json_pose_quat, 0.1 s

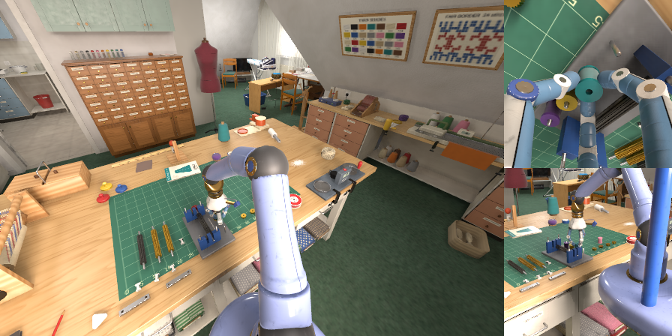R 551 -51 69, 0 0 -100, -22 98 0, 22, tips 0 -19 146, 17 10 146, -17 9 146. Camera 14 105 749, 68 -42 -60, -52 -85 0
{"arm": {"position": [0.551, -0.051, 0.069], "rotation": [0.001, 0.111, -0.994, 0.001], "gripper": 0.022, "thumb": [0.000, -0.019, 0.146], "index": [0.017, 0.010, 0.146], "middle": [-0.017, 0.009, 0.146]}}

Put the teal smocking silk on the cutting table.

{"arm": {"position": [0.551, -0.051, 0.080], "rotation": [0.002, 0.110, -0.994, 0.001], "gripper": 0.007, "thumb": [0.000, -0.009, 0.142], "index": [0.005, 0.002, 0.140], "middle": [-0.004, 0.002, 0.140]}}
